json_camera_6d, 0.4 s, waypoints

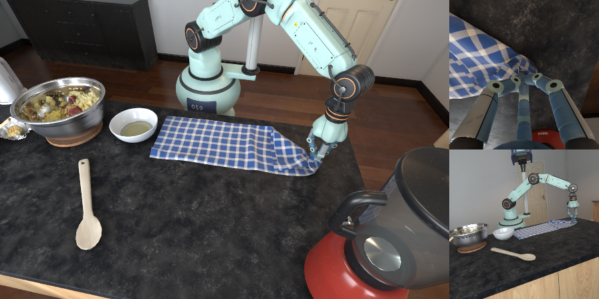R 296 16 715, -3 69 72, 67 55 -50, 0, tips 0 -7 148, 7 5 147, -8 4 148. Camera 570, 3 -69 -72
{"arm": {"position": [0.296, 0.016, 0.715], "rotation": [0.746, -0.462, 0.480, 0.665, 0.554, -0.501], "gripper": 0.000, "thumb": [0.000, -0.007, 0.148], "index": [0.007, 0.005, 0.147], "middle": [-0.008, 0.004, 0.148]}}

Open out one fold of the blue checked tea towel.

{"arm": {"position": [0.300, 0.033, 0.733], "rotation": [0.786, -0.428, 0.446, 0.618, 0.576, -0.535], "gripper": 0.038, "thumb": [0.000, 0.022, 0.128], "index": [-0.023, -0.013, 0.120], "middle": [0.027, -0.016, 0.118]}}
